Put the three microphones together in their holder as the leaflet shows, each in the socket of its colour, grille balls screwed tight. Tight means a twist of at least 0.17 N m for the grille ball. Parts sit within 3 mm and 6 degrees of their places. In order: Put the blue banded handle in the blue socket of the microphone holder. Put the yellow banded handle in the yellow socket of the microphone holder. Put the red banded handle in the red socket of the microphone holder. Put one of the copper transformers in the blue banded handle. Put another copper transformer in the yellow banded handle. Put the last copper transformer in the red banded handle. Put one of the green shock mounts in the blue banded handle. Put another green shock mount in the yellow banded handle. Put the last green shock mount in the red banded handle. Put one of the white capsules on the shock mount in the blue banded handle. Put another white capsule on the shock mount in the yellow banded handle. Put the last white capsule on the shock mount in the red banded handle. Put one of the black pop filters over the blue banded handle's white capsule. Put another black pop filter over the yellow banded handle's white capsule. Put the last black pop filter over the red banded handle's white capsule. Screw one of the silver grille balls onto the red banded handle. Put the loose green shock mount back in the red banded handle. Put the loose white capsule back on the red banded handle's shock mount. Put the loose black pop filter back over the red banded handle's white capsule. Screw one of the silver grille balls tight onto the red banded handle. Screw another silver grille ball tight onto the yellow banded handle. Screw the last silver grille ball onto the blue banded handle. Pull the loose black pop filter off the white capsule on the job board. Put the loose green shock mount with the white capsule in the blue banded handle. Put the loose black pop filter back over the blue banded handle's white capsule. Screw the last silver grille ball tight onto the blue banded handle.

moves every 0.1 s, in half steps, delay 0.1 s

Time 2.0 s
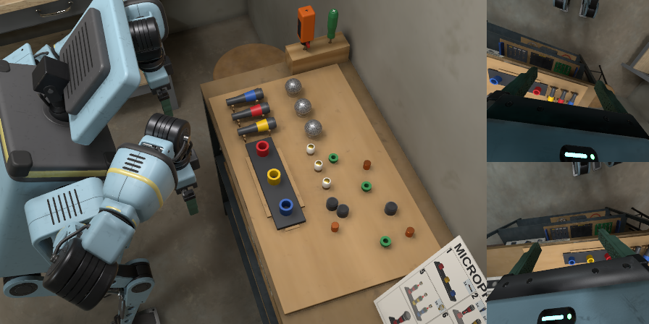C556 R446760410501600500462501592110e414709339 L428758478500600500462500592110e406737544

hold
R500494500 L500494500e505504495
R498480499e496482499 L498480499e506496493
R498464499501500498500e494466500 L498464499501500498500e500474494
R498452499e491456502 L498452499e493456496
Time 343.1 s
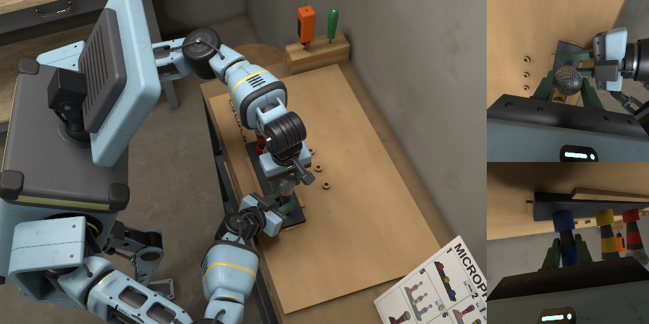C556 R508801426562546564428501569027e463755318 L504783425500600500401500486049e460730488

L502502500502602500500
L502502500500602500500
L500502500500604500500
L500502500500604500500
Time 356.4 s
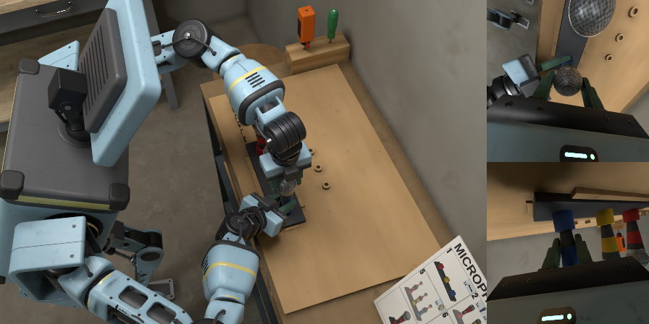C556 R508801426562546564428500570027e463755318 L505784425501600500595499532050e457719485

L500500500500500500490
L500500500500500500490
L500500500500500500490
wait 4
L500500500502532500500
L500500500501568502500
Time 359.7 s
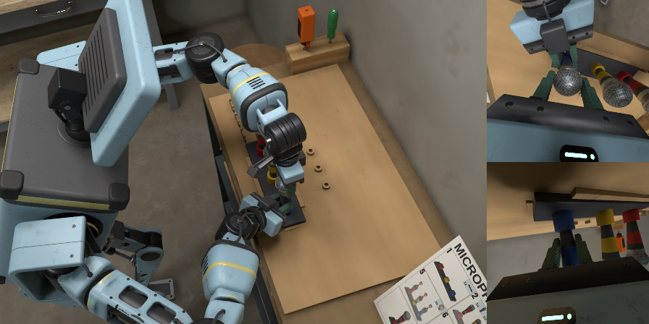C556 R508801426562546564428501569027e463755318 L504784425501600501486499599049e461735488

L500502500500608500500
L500502500502602500500
L500502500502578500500
L500502498500554500500
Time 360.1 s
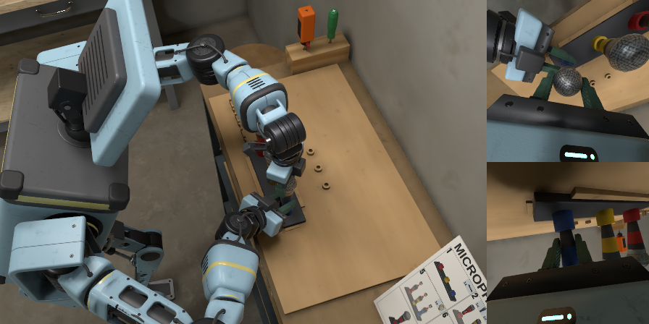C556 R508801426563546563429500570027e463755318 L505784425501600501554499584049e461736488

L500502498500528500500
L499502498500512500500
R501500502
hold
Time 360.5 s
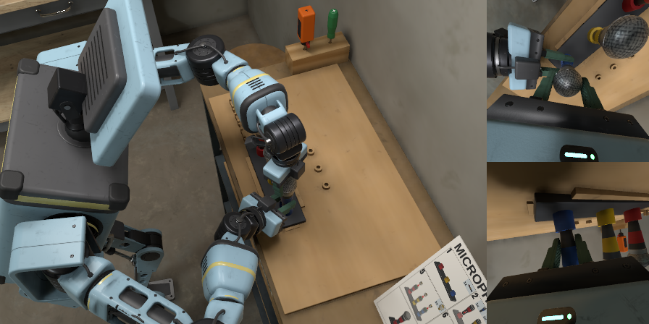C556 R508801425563546563429500571027e463755318 L505784425501600501563498578049e461736488

R501500502500496500523 L498502500498504501521
hold
hold
hold
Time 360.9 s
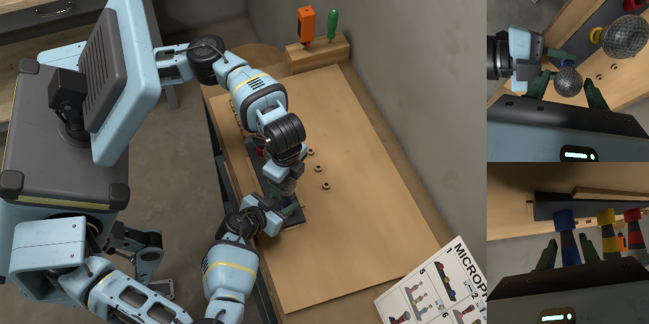C556 R508801426562546564428500570050e463755318 L504784425501600500564499577070e461737488

hold
hold
R485498484 L500478500
R469496467 L500456502e495466497
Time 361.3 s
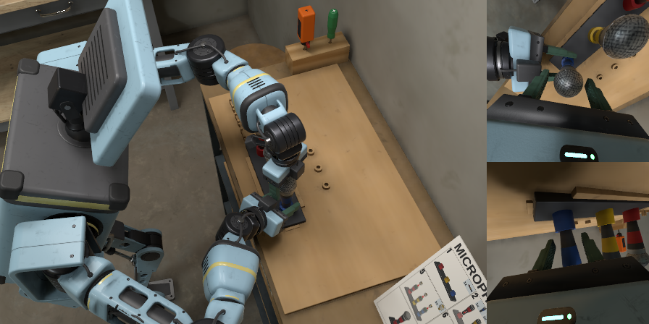C556 R507801425562546564428500570050e462755317 L504782425501600500564500577070e461736488

R457494456 L495440511e495458505
R455492450 L489440526e492470523
R463484441 L478458556
R475474434 L467482582
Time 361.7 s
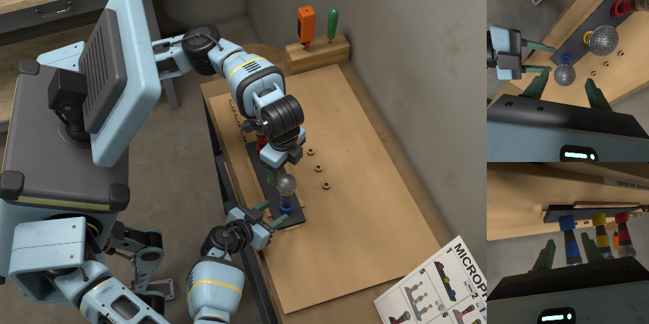C556 R498799413562546564428500570050e453754305 L502771431501600500564499577070e459729495

R497458429 L462492594
R516450428 L460492593
R519454439e446456460 L460492593
R515468456 L460492593
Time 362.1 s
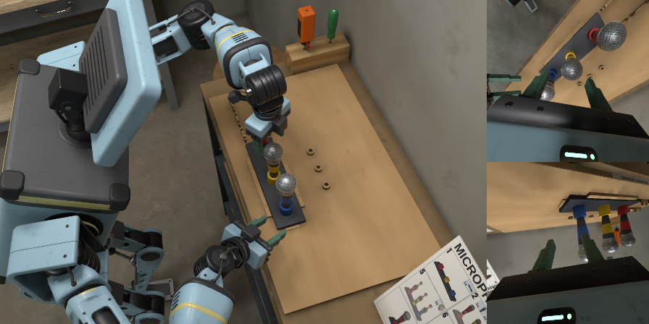C556 R499790398562545564428500569050e439746293 L494769451502600500564499577070e454729517

R510482478 L462492594
L462494594e455500580
L460492593e447500581
L460492593e444504577
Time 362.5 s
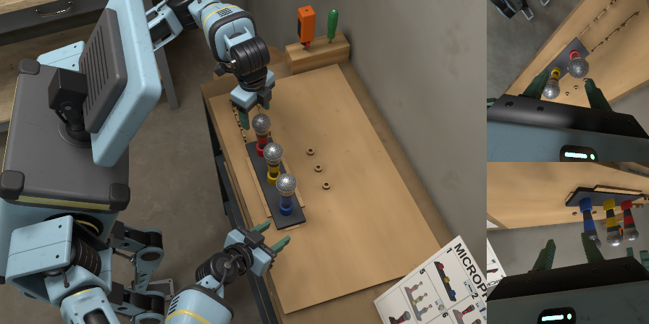C556 R500787395562545564428500569050e437744292 L485767472502600500564499577070e444730536

L462492594
L463492590
R500500500 L469494573
L479496552
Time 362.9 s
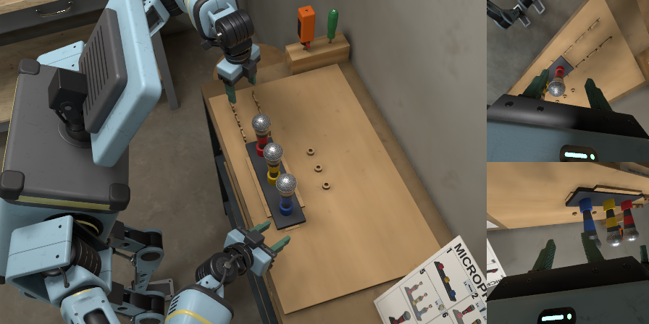C556 R500787396562545564428500569050e437744292 L478765491502600500564499577070e432732550

L489498528
hold
L500500500
hold
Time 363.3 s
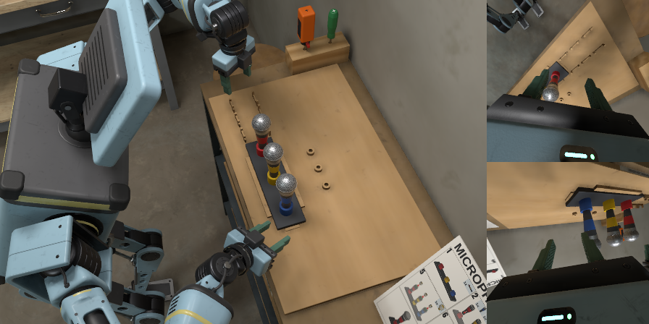C556 R500787395562545564428500569050e437744292 L476765495501600500564499577070e429733552

hold
hold
hold
hold
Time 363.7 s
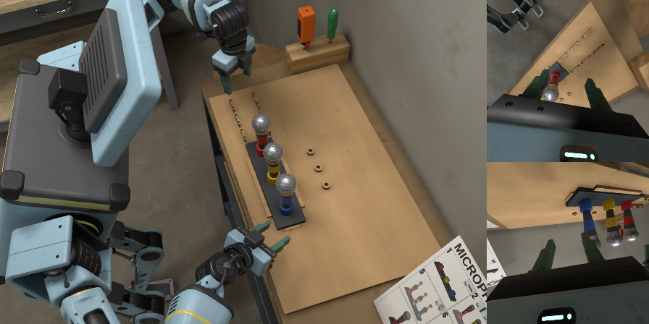C556 R500787395562545564428500569050e437744292 L476765495501600500564499577070e429733552

hold
hold
hold
hold
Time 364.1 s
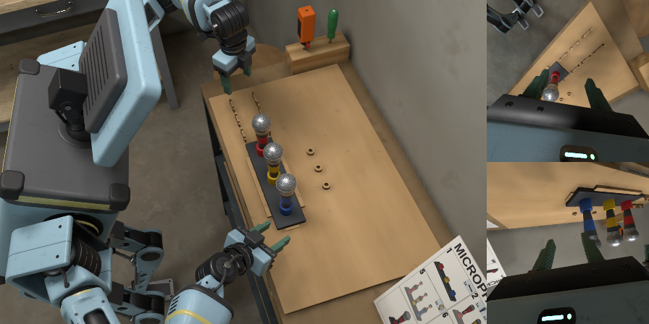C556 R500787395562545564428500569050e437744292 L476765495501600500564499577070e429732552

done
